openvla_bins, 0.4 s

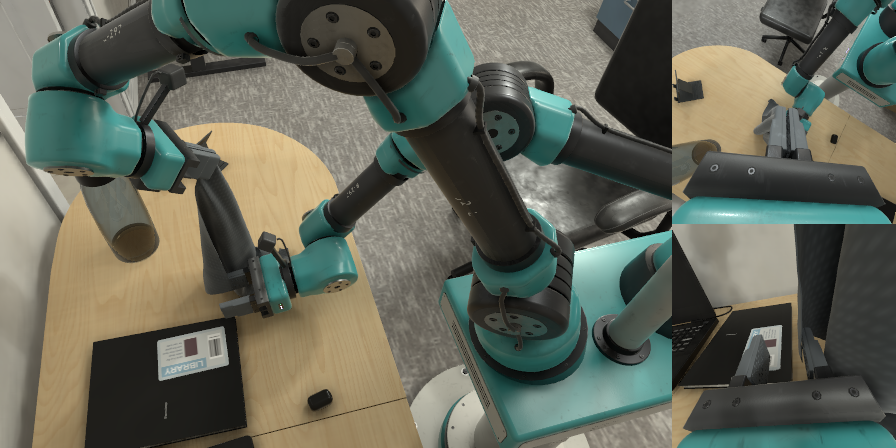R -189 126 897, -96 26 -11, -27 -75 60, 41. L -184 -85 724, 58 6 81, 61 62 -49, 2. Camera 862, 0 -62 -78

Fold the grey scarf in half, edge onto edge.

124 127 130 128 128 128 98 128 128 128 128 128 128 0
